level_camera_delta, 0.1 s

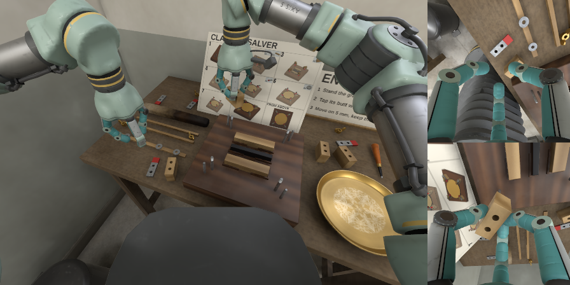R 60 300 451, 6 100 3, -88 6 -48, 17, tips 0 -25 146, 6 11 141, -6 11 141. L -202 334 311, 0 100 0, 35 0 94, 33, tips 0 25 146, 21 -12 146, -21 -12 147. Base. Head 0 49. Camera 1288, 0 75 66, 100 0 0

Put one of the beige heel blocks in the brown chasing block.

R472538498501507500485t500524489i488484489m511484489 L500500500500500500501t500500500i500500499m500500500 B500500500
